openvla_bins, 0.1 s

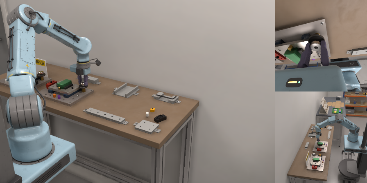R -268 -44 1649, 0 90 44, 85 23 -47, 26. Base. Camera 743, 0 -90 -43

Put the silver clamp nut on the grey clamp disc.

128 128 128 128 128 128 0 128 128 128
